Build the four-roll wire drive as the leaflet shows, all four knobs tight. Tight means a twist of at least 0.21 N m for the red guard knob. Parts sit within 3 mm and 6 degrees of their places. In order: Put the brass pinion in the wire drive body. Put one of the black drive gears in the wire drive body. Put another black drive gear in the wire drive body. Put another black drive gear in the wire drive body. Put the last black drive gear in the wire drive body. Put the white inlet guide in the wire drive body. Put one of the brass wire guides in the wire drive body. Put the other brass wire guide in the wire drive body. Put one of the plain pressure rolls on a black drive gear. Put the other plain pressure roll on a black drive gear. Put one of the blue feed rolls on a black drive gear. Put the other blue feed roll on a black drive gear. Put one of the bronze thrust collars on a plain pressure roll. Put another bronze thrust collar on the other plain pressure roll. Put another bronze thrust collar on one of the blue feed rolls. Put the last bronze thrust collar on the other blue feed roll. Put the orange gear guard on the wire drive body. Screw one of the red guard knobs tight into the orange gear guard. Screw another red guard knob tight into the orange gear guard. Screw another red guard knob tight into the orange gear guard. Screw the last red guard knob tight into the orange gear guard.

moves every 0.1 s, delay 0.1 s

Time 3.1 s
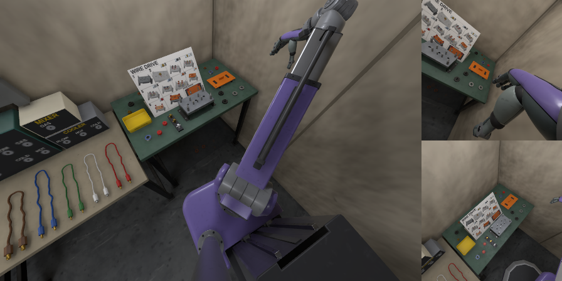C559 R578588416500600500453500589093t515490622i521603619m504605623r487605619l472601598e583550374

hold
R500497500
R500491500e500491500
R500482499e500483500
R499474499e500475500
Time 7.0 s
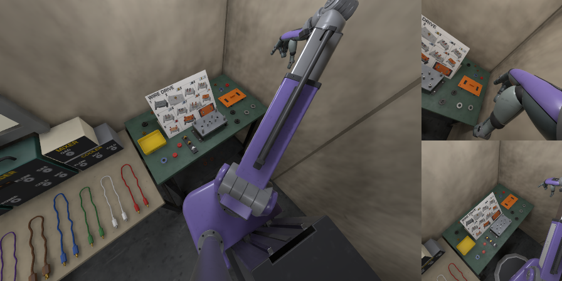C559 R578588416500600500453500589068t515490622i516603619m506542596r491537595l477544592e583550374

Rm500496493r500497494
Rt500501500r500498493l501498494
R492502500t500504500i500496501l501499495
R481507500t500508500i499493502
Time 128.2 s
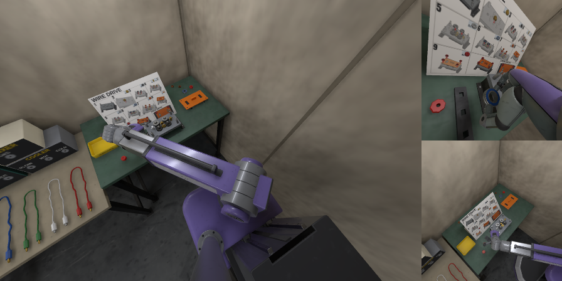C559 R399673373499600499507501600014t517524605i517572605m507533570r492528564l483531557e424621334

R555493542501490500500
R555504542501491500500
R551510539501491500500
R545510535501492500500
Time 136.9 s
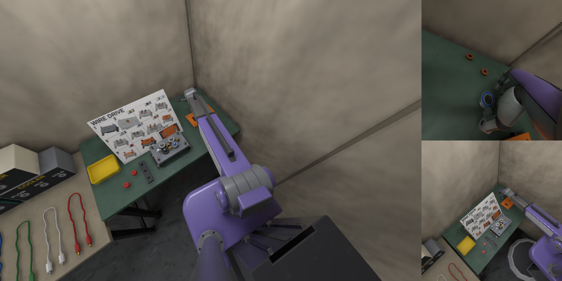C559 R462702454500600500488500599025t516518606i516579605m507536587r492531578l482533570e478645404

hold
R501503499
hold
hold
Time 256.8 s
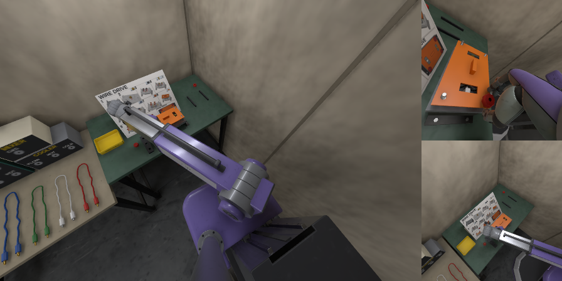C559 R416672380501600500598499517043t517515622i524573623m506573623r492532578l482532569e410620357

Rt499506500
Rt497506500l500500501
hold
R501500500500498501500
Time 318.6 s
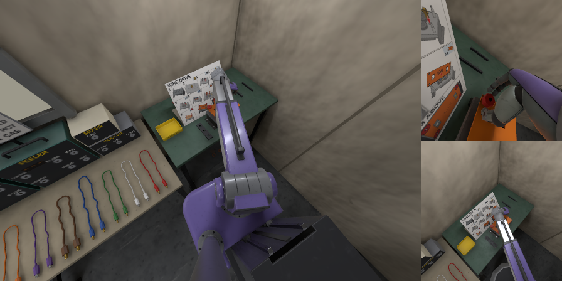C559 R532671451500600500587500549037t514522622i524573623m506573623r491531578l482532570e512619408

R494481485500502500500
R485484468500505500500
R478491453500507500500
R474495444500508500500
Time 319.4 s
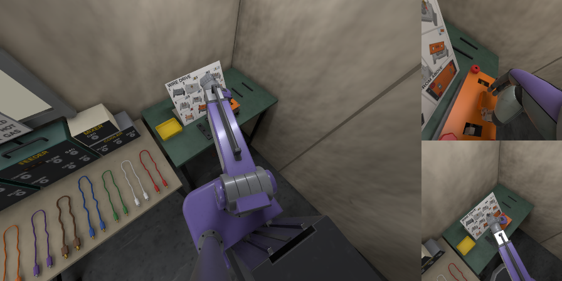C559 R518664420500600501594500535037t514522622i524573623m506573623r491531578l482532570e498614380

R482503460499506500500
R488507474499504500500
R493508485
hold
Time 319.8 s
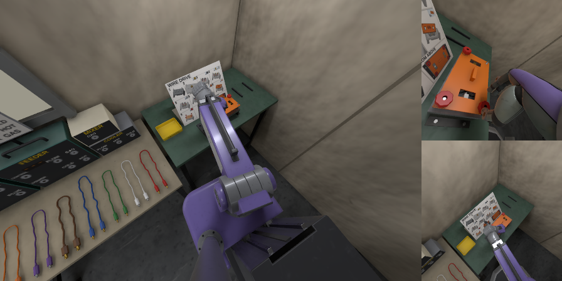C559 R511666407501600501596499528037t514522622i524573623m506573623r491531578l482532570e494616371

hold
hold
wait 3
R501500500
hold
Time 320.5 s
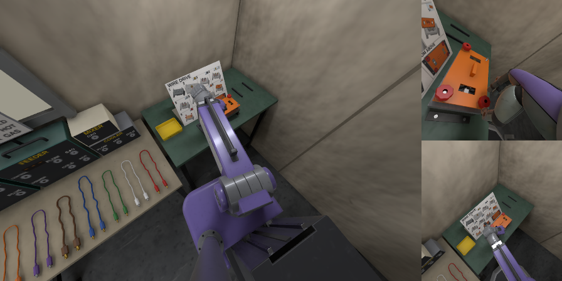C559 R511667406500600500596499528037t514522622i524573623m506573623r491531578l482532570e494616371

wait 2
R500506500500501501500
R500511500499501501500
R501513500
R501510500
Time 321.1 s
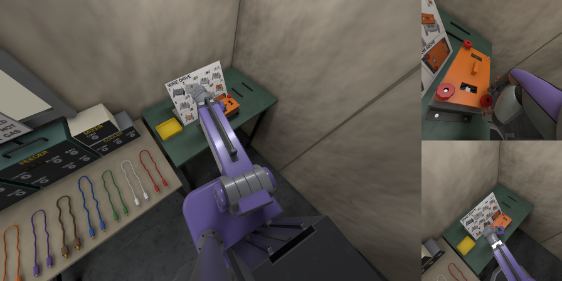C559 R511670406500600500596500527037t514522622i524573623m506573623r491531578l482532570e494619371

R501506500
hold
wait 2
Rt501504500i500498500m500497500
R500499500501501500500t501507500i500494500m500493500
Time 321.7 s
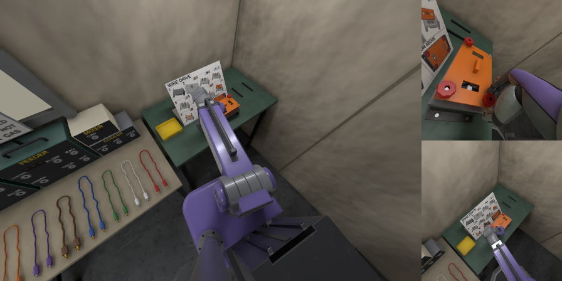C559 R511672406500600500596501527035t515522622i524573623m506573623r491531578l482532570e494620371

Rt500510500i500491500m500491500
R501499499500502500500t500510500i500490500m500490500
Rt500501500i499500500m500501500
R500500500500502500500t501511496i499495499m500494497r500500498l501500499
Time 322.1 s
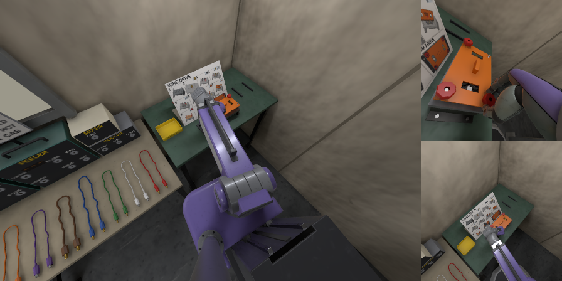C559 R511672406500600500597500525023t515528623i524567623m507567624r491531578l482532570e493620372

R500500500t502523490i498489497m499488495r500499496l501499496
Rt504530486i498483495m499483493r500499496l502499496
R501499500500501500500r500499496l502499496
R501499500500503500500t504530486i497483495m499483493r500499496l502500496
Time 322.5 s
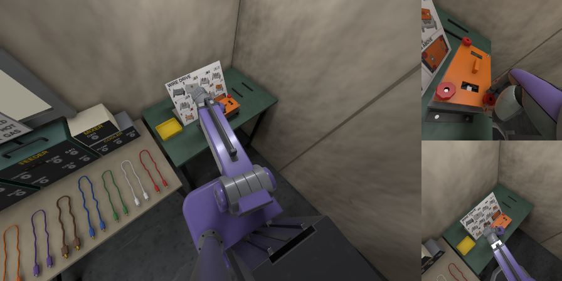C559 R511672406500600500597500524021t515531622i524566623m506566623r492530575l483531566e493620372

R501499500500509500500t503523491i498487497m500487495r500499496l501499496
R501499500500516500500t503522491i498488497m500488495r500499496l501499496
R501499499500522500500t505525490i498486497m500487495r500499496l500499496
R500499500500525500500t506527488i497486496m499485494r500499496
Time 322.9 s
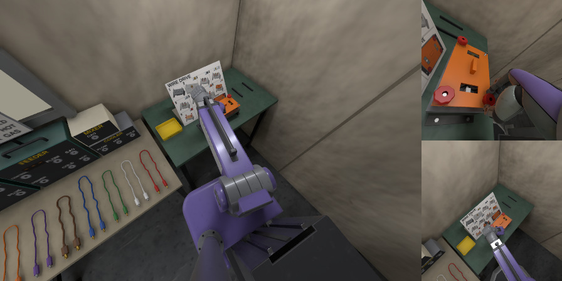C559 R511672406500600500600500510021t512530622i524565623m507566623r492529571l484530561e492620377

R501499500500526500500t508530486i497485495m499484493r500499496l500500498
R501499500500525500500t510531486i497484496m499482493r500500496l500501498
R501499499499525500500t513531486i497486496r500500496
R500499499499525500500t516531485m498482492
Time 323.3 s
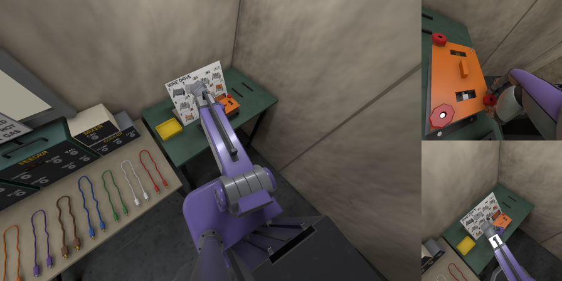C559 R511672406500600501596500472019t506531621i524563623m507567623r492528566l483531557e491620386

R500499499500525501500
R500499498500522501500t520531485m498480491r500501497
R500499498500515501500
R499499497499507500500
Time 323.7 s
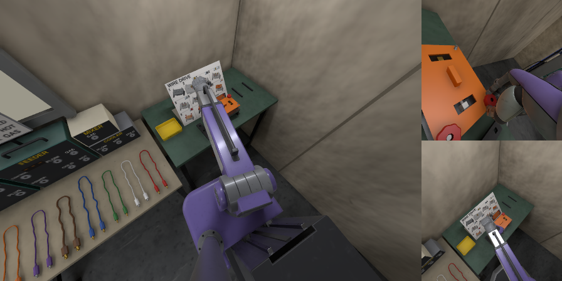C559 R511672407500600501585500448019t510531621i524562622m507569624r492529564l483531556e492620393

hold
R500499498500499500500t516531485
hold
hold
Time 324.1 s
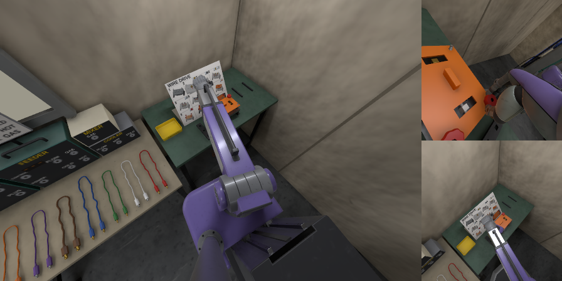C559 R511672407500600501585500448019t511531621i524562622m507569624r492529564l483531556e492620393

hold
Rt516531484m498478490
Rt509517494i499494498m499488496r500500499
R500498498t499500500i501500500m501500500r500500501l500500501
Rt499500500i500501500m501501500r499500500l500500499
R500497498t500499500i499501500r500500499l500500499
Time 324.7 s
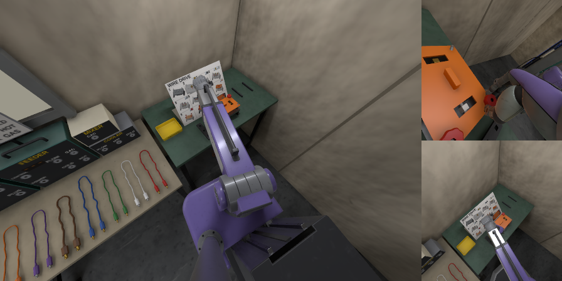C559 R511672407500600501585500448023t511529622i525563622m507571624r492529564l483531556e492620394

Ri499501500m500500499r500500499l501500500
R500498499m500501500l500500501
Rt500496499i500504500m500505500r500500501
Rt502490499i499510500m500506499r499501505l500500506
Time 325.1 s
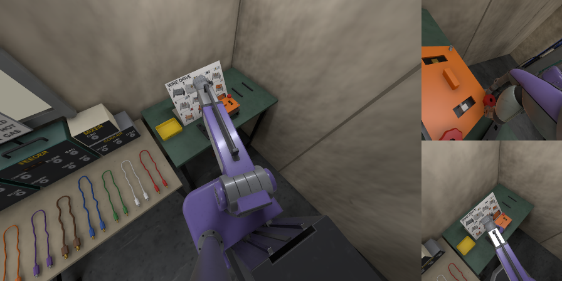C559 R511671407500600501585500447026t511528622i524566623m507572624r492529564l482531556e492620394

Rt503492500i499512500m500504499r499501506l500500510
Rt503497500i499507500m500500499l500499508
R501498500i500501500m500498500r500500506l500501507
R501494500i500497500r500500505
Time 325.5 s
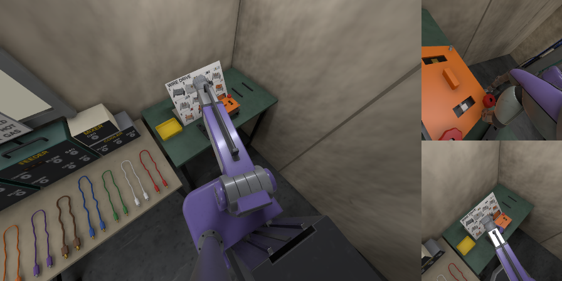C559 R511671407500600501585500447039t514521621i524576623m507575623r492530574l482531566e492620394

R500488499m500498500r500501504l500502504
R497484499500498500500r500501503
R490484498500494501500t501500501l500501502
R470492496500484500500
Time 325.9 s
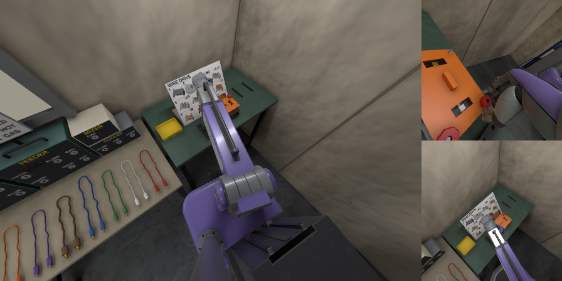C559 R509666407500600501587500450037t515521621i523573623m507573623r492531577l482532569e491615393

R449501493500475500500
R435509491500475500500l501500501
R431512490500480500500
R429514490500487501500
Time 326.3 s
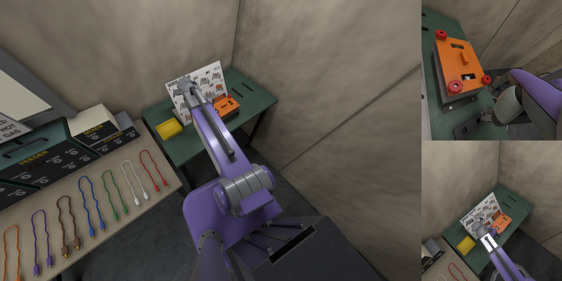C559 R487668404501600501598499478037t515521622i523573623m507573623r492531578l482532570e471617384

R429515490500492501500l500500501
R427515490500493501500
R427515491500493501500
R427515493500491501500
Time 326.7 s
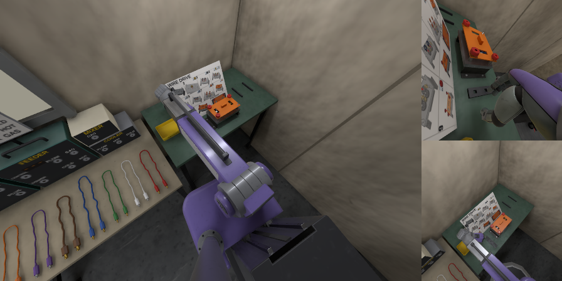C559 R455675399501600501600499491037t515521622i523573623m507573623r492531578l482532570e446622379

R426515496500489501500
R428515504499487501500
R431515514499486501500
R442514534500483500500
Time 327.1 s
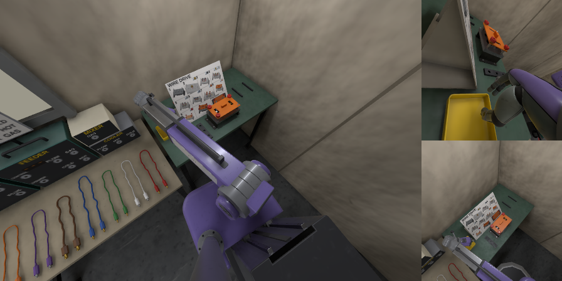C559 R431680401501600500600499506037t515521622i523573623m507573623r492531578l482532570e421628378

R454513552501479499500
R475512567501476499500
R492512576501473498500
R509513580502472498500
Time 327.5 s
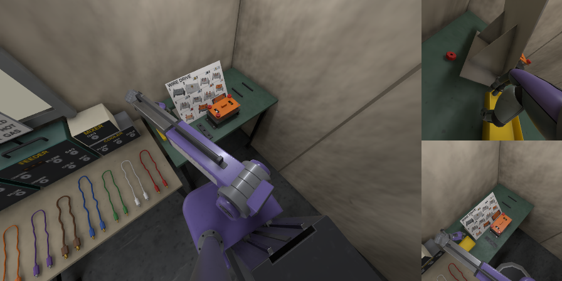C559 R418686424504600501593496536037t515521622i523573623m507573623r492531578l482532570e410633393

R518512579503472498500
R523511573503473498500
R523509564503476498500
R519507549503482499500
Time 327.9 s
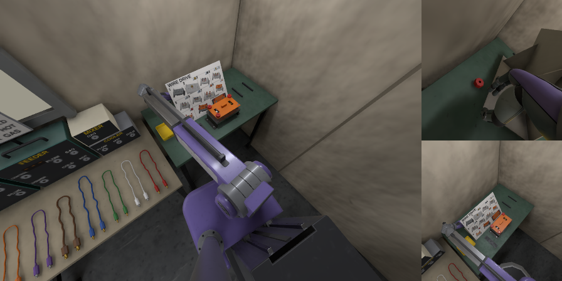C559 R424690452507600504575492566037t515521622i523573623m507573623r492531578l482532570e419638410

R513505533503488500500
R508502517502494501500
hold
hold
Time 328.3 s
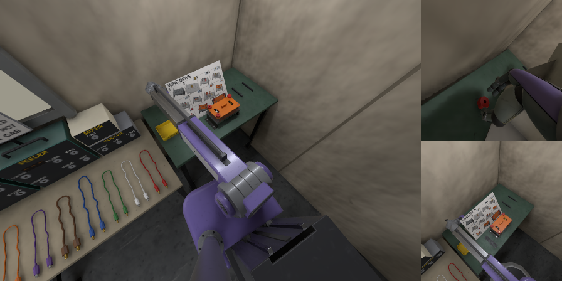C559 R427692461506600506567491574037t515521622i523573623m507573623r492531578l482532570e424640415

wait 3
R502499500
hold
R502499500
hold
hold
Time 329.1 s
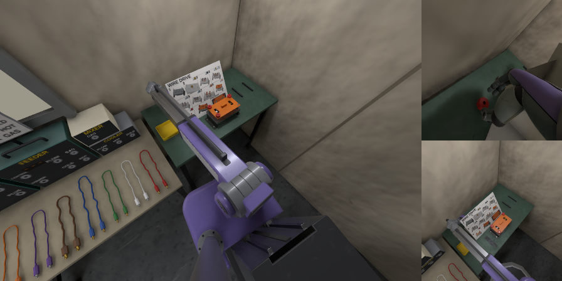C559 R428692461506600507567491574037t515521622i523573623m507573623r492531578l482532570e424640415

R501506499500499500500
R501513499
R501516499
R501512500
R501507499
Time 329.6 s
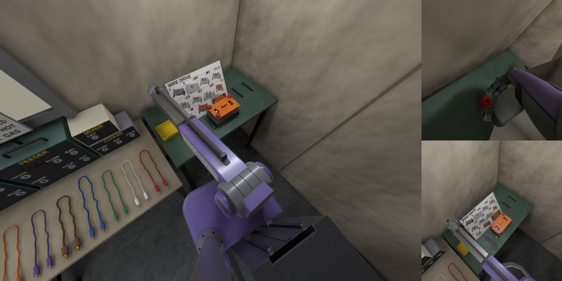C559 R428697461506600507566491574037t515521622i523573623m507573623r492531578l482532570e424645415

hold
hold
hold
Rt500504500i500498500m500497500
Rt500506500i500497500m500495500
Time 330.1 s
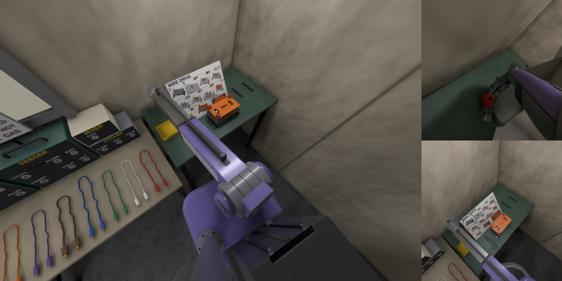C559 R428698461506600507566491574037t515522622i523573623m507573623r492531578l482532570e424646415

hold
Rt500505500i500497500m500495500
Rt500505500i500497500m500495500
Rt500505500m500495500
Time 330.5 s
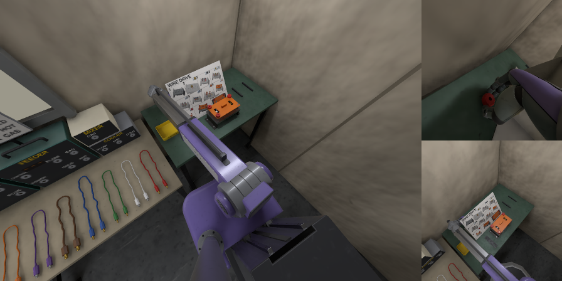C559 R428698461506600507566491574025t515528622i523569623m507567623r492531578l482532570e424646415

Rt500500499i500497501m500501500
hold
Rt500509497i500499499m499495498r500500499l501500500
Rt501516496i499497499m499491498r500499496l501499497
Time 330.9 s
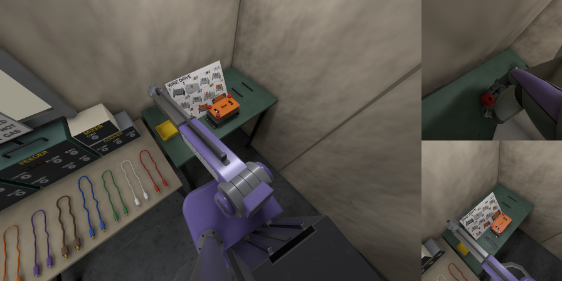C559 R428698461506600507566491574025t515528622i524568624m507568623r492531578l482532570e424646415

Rt501513497m500493498l502499496
Rt501513496i499494498m500492497r500499496l502499496
Rr500499496l502500496
Rr500499496l501499496
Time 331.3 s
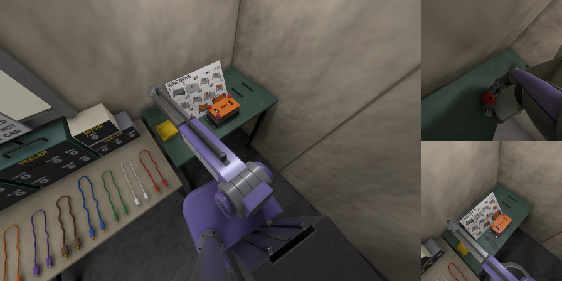C559 R428698461506600507566491574022t515531622i523568623m506566623r492530574l483531566e424646415

Rt501513496r500499496l501499496
Rr500499496l501499496
Rr500499496
Rr500499496
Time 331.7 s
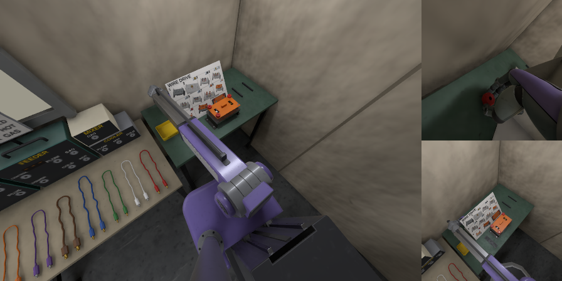C559 R428698461506600507566491574022t515530622i523568623m506566623r492528569l484530560e424646415

Rr500499496l500501499
R501495498499500500500
R499487494499501500500
R494481481499504500500r500500497l500501499
R488479462500509500500
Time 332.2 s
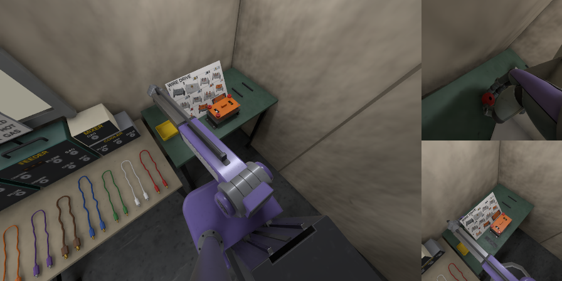C559 R427696459506600506567492574022t515530622i523568623m506566623r492527566l483530558e423642413

R482480444500513500500
R481482432500515500500t501515495i499493499m500491497r499501498
R485483427500515500500t501517495i499492499
R492483425499514499500t501518494i499492498m499490496
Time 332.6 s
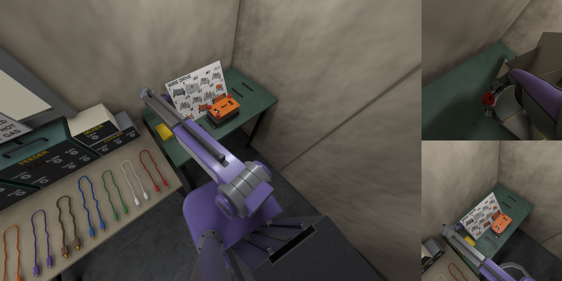C559 R421689438506600506578492561021t515530622i523568623m507566623r492528565l483531557e415636394

R504482426499513499500r500501498
R517483429499511500500t502517494
R530483438499507500500m500490497
R540485451
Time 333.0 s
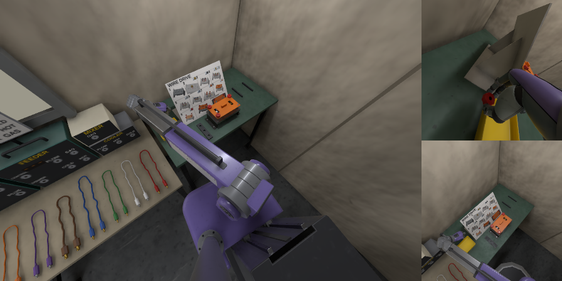C559 R423682410507600505587491548021t515531622i523568622m506565622r492529564l483531557e418631372

R546486467499499500500
R552487480499495500500
R556487493499489499500
R559486506499484499500
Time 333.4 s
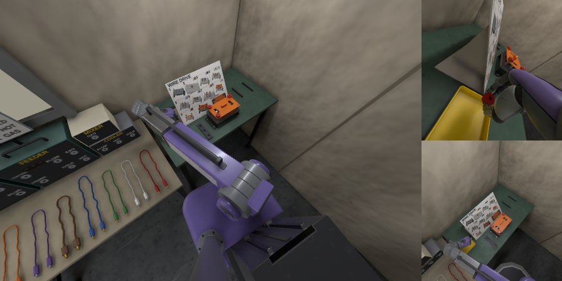C559 R441677399507600504585492551021t515531622i523568622m506565623r492529564l483531557e437626362

R561485519500478500500
R561484532500473500500
R558484540500470500500
R556483547501468500500
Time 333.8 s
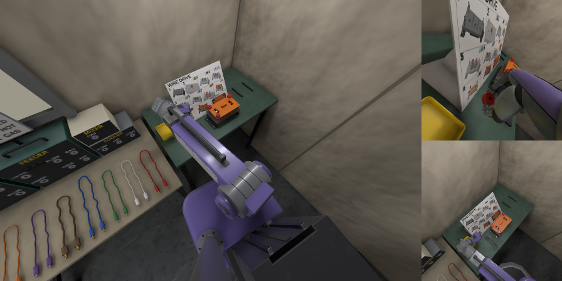C559 R464672407505600505566493575020t515531622i523568622m506564623r492529564l483531557e465621363

R554483547501466500500
R554483546501464500500
R555486540501462500500
R559489535502459501500
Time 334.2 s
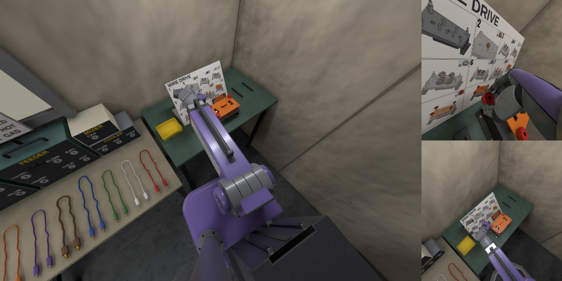C559 R484666425502600506525494597020t515531622i523568622m506564623r492529564l483531557e493616372

R561493526502458501500
R562495517502457501500
R562497511501455501500
R563498506501451502500
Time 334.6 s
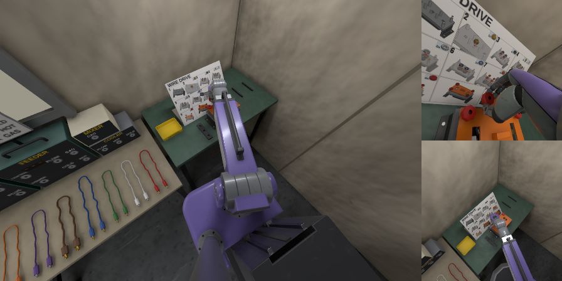C559 R506663434498600506469493595020t515531622i523568622m506564623r492529564l483531557e525615382

R563499503501449502500
R561501499501450502500
R558504497500454501500
R552505497499459501500t500517494i499491498m500492497
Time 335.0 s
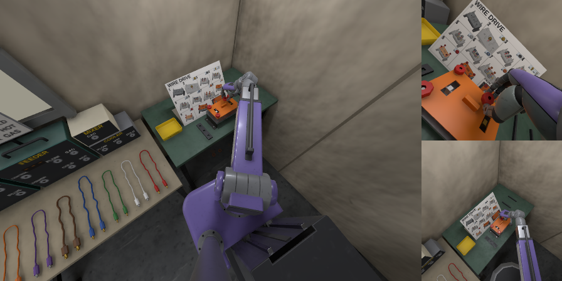C559 R530664434493600505418492556020t515531622i523568622m506564623r492529564l483531557e556616397

R543506497499466500500
R532506498499475500500
R521505498499484500500
R511503499499492500500
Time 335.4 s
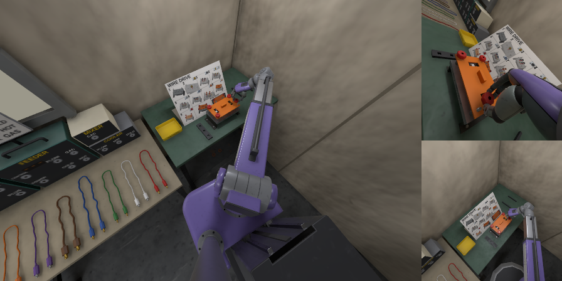C559 R545666433492600502402491518020t515531622i523568622m506564623r492529564l483531557e570618407

R503501500499497500500
hold
hold
R500499499
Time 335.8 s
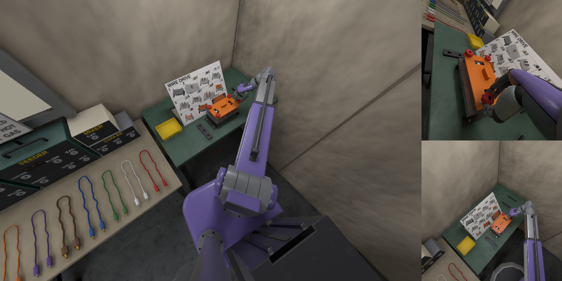C559 R547667433491600501401491514020t515531622i523568622m506564623r492529564l483531557e571618409

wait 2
R499499499
hold
R499499499
hold
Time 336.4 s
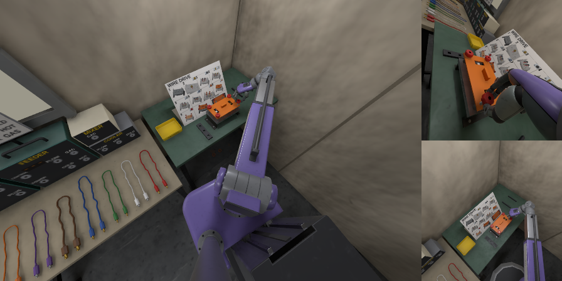C559 R547667433491600501401491514020t515531622i523568622m506564623r492529564l483531557e571618409

Rt502517494
hold
R499501499
R499503500
R499505500
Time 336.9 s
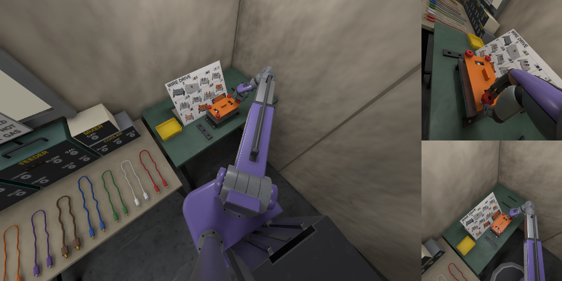C559 R546668433491600501401491514020t515531622i523568622m506564623r492529564l483531557e570619409

R500505500
R500505500
R500505500
R500506499
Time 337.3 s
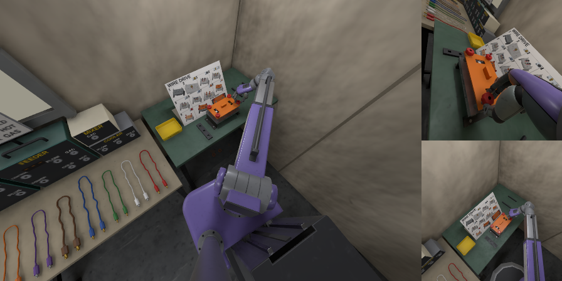C559 R546670433491600501401491514020t515531622i523568622m506564623r492529564l483531557e570621409

R500506499
R500504499
hold
R500499499
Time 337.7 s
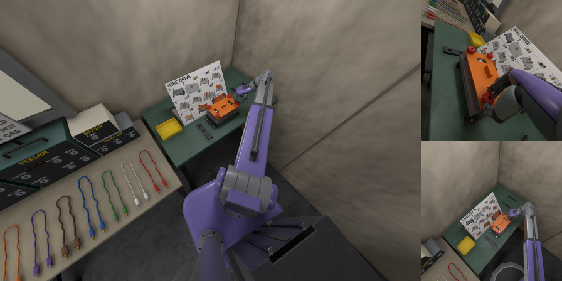C559 R547671433492600501401492514020t515531622i523568622m506564623r492529564l483531557e571622409

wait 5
R500500499501501500500t503518494i499490498m500490496
R500500499501503499500t503520493i498489498m500489495
R500499499501504499500
R500499499500506500500m499489495
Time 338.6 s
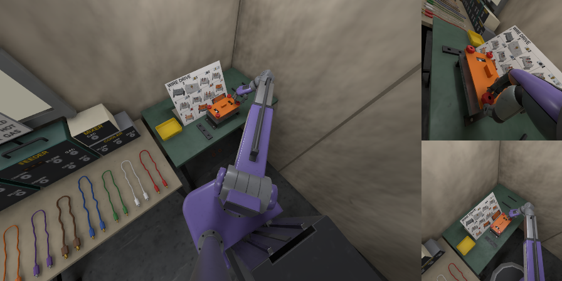C559 R547671433493600502402492517020t515531622i523568623m507564623r492529564l483531557e570622407

R500500499500516501500
R500500499500529500500
R500500498501544500500
R500500497501555500500
